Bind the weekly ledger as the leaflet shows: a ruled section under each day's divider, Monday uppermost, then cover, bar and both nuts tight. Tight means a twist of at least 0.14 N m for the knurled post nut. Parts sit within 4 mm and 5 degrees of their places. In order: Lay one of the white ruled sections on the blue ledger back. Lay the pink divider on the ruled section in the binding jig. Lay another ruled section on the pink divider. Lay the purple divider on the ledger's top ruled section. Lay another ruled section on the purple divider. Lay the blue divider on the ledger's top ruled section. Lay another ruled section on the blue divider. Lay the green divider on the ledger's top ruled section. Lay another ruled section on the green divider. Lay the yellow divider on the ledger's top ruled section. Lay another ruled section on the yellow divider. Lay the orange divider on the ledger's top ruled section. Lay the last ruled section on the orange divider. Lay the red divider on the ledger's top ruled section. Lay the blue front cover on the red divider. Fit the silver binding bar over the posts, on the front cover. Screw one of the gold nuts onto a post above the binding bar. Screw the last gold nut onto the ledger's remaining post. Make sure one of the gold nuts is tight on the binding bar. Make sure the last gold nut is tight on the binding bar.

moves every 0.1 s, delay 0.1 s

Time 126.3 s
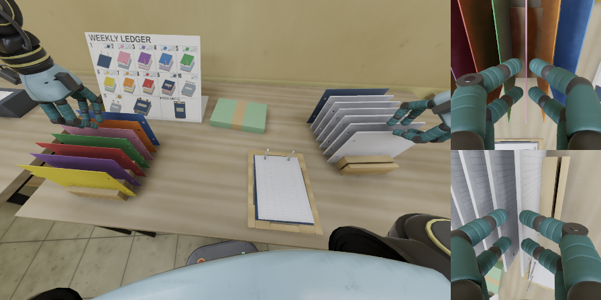C553 R617566316501595532501532405012t519473631i519501627m481502627r481473631e621527223 L415565324500600500511500599007t519511631i519488631m481489631r481511631e394508251

hold
L500502499
L500504499
L499508499
L499511499500499500500
L499514499
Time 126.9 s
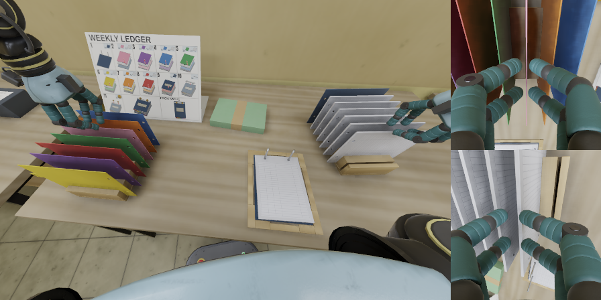C553 R617567316501595532501532405012t519473631i519501627m481502627r481473631e621527223 L415567324500600500511500599007t519511631i519488631m481489631r481511631e394508251

L500514499
L500513499
L499509499
L499506499
hold
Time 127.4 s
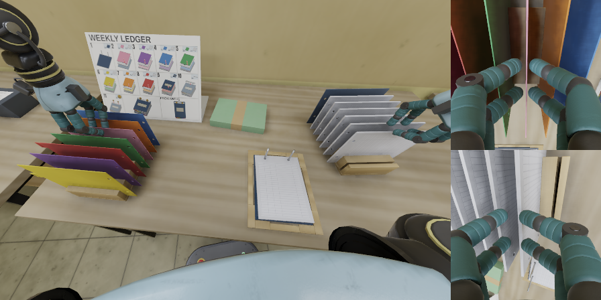C553 R617566316500595532501532405012t519473631i519501627m481502627r481473631e621527223 L415572324500600500510500599007t519511631i519488631m481489631r481511631e393510251

hold
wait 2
Lt500495500i500505500m500504501r500496501
hold
Lt500495500i500505500m500505500r500495500
Lt500498499i500504498m500504498r500496498
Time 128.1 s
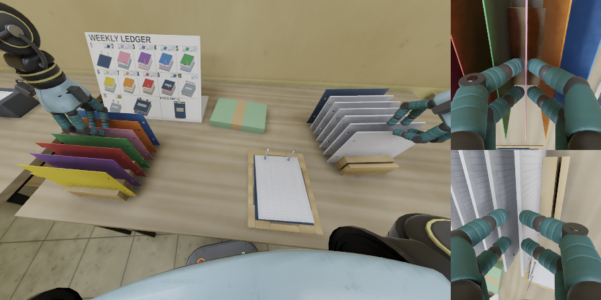C553 R617566316501595532501532405012t519473631i519501627m481502627r481473631e621527223 L415572324500600500510500599000t519508631i519492631m481492632r481508632e393510251

Lt500489494i500517491m500517491r500484491
Lt500481488i500528481m500528481r500472481
Lt500477486i500533476m500533476r500467476
Lt500479486
Lt500479487
Lr500469477
L500499499
L500496500
L500493500
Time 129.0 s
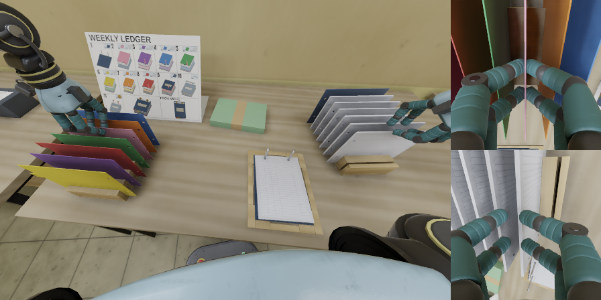C553 R617566316501595532501532405012t519473631i519501627m481502627r481473631e621527223 L415572324500600500511500599000t519505630i519494630m481494630r481505630e393510251

L500485500
L500477499
L500466498e504494497
L500458498
L500452498
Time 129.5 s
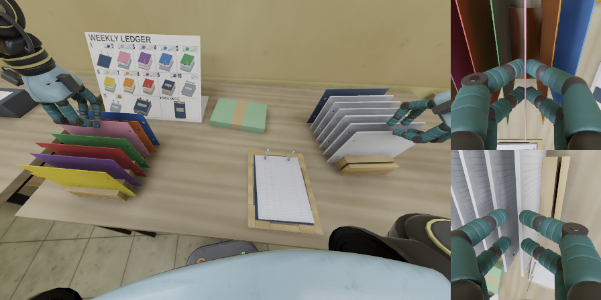C553 R617566316501595532501532405012t519473631i519501627m481502627r481473631e621527223 L415562324501600500511500599000t519505630i519494630m481494630r481505630e395507251

L500449499
L501447500
L501448500
L501448499
L501452498
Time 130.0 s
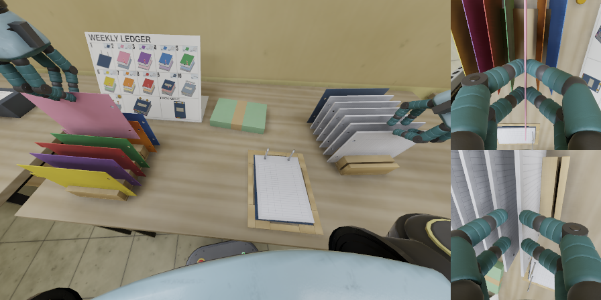C553 R617566316501595532501532405012t519473631i519501627m481502627r481473631e621527223 L415542325501600500510500599000t519505630i519494630m481494630r481505630e400502251

L500460498
L500471498
L500483499
hold
L499497499
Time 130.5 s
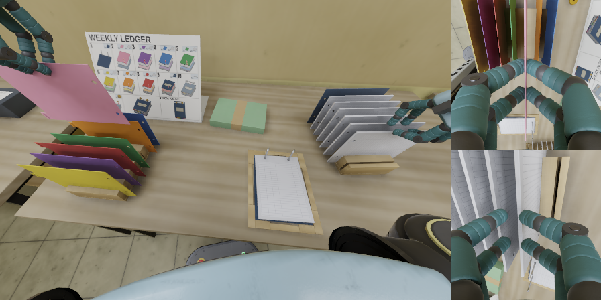C553 R617566316501595532501532405012t519473631i519501627m481502627r481473631e621527223 L415530324501600500510500599000t519505630i519494630m481494630r481505630e405499252

hold
hold
hold
B500498496
B499494483
B498488465
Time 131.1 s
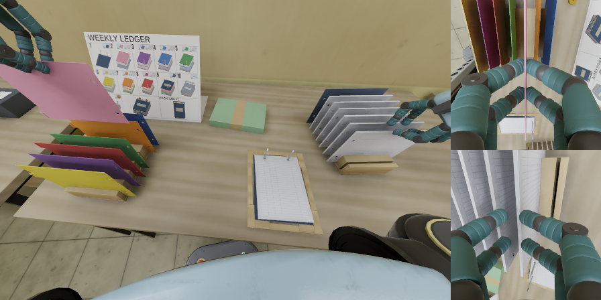C553 R617566316501595532501532405012t519473631i519501627m481502627r481473631e622527223 L415530324501600500510500599000t519505630i519494630m481494630r481505630e406499253

B496482448
B496477437
B495476432
B495477434
L499500498 B496480442
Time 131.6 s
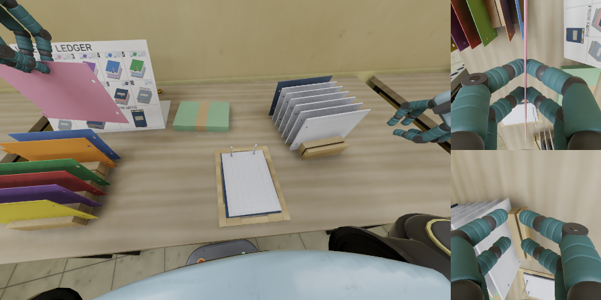C553 R616567316500595532501532405012t519473631i519501627m481502627r481473631e620527223 L415530324500600500510500599000t519505630i519494630m481494630r481505630e404499252

B497484456
B498490473
hold
hold
hold
